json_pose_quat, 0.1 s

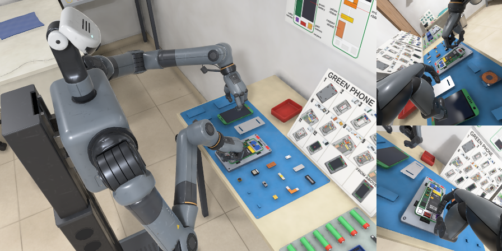R 453 -79 36, 0 0 -100, 99 -16 0, 0, tips 17 36 107, 25 56 109, 6 45 65, -13 42 58. L 583 125 86, 0 0 -100, -11 99 0, 22, tips 17 -19 108, 26 -73 110, 6 -44 75, -13 -40 67. Base. Camera 71 -787 981, 23 69 -69, 91 -41 -11
{"right": {"position": [0.453, -0.079, 0.036], "rotation": [0.000, 0.763, 0.647, 0.003], "gripper": 0.000, "thumb": [0.017, 0.036, 0.107], "index": [0.025, 0.056, 0.109], "middle": [0.006, 0.045, 0.065], "ring": [-0.013, 0.042, 0.058]}, "left": {"position": [0.583, 0.125, 0.086], "rotation": [0.000, -0.056, 0.998, 0.001], "gripper": 0.022, "thumb": [0.017, -0.019, 0.108], "index": [0.026, -0.073, 0.110], "middle": [0.006, -0.044, 0.075], "ring": [-0.013, -0.040, 0.067]}, "base": [0.000, 0.000, 0.000]}

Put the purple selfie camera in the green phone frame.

{"right": {"position": [0.456, -0.045, 0.033], "rotation": [-0.001, 0.762, 0.648, 0.004], "thumb": [0.018, 0.039, 0.105], "index": [0.025, 0.052, 0.106]}, "left": {"position": [0.583, 0.124, 0.087], "gripper": 0.023, "index": [0.026, -0.072, 0.110], "middle": [0.006, -0.043, 0.074]}}
